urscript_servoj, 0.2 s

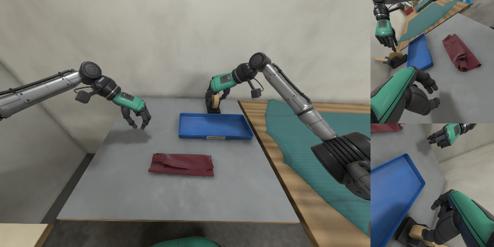R joints 70 41 -38 79 82 -74 -71, 659 -219 117, 44 -5 -90, 11 99 0, 32, tips 15 14 125, 15 79 125, 6 44 75, -10 40 66, -21 39 59. L joints 93 43 -81 81 116 -74 -55, 544 119 82, -9 0 -100, 1 100 0, 14, tips 15 -32 124, 23 -61 125, 6 -62 125, -10 -40 66, -22 -39 59. Torso joints 183. Base. Camera 177 -11 431, 71 -11 -69, -12 -99 3
servoj([1.2171, 0.7226, -0.6635, 1.3810, 1.4348, -1.2900, -1.2342]) # right
rq_move(170) # right
set_thumb([0.015, 0.014, 0.125]) # right
set_index([0.015, 0.079, 0.125]) # right
set_middle([0.006, 0.044, 0.075]) # right
set_ring([-0.010, 0.040, 0.066]) # right
set_little([-0.021, 0.039, 0.059]) # right
servoj([1.6280, 0.7528, -1.4119, 1.4187, 2.0311, -1.2952, -0.9620]) # left
rq_move(217) # left
set_thumb([0.015, -0.032, 0.124]) # left
set_index([0.023, -0.061, 0.125]) # left
set_middle([0.006, -0.062, 0.125]) # left
set_ring([-0.010, -0.040, 0.066]) # left
set_little([-0.022, -0.039, 0.059]) # left
set_torso([0.183])
set_base([0.000, 0.000, 0.0000])

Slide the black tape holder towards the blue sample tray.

servoj([1.2048, 0.7334, -0.6413, 1.3691, 1.4171, -1.2237, -1.2920]) # right
rq_move(172) # right
set_middle([0.006, 0.043, 0.075]) # right
set_ring([-0.010, 0.040, 0.067]) # right
set_little([-0.021, 0.040, 0.058]) # right
rq_move(216) # left
set_index([0.023, -0.062, 0.125]) # left
set_ring([-0.010, -0.041, 0.066]) # left
set_little([-0.021, -0.039, 0.059]) # left
set_base([0.000, 0.000, 0.0002])
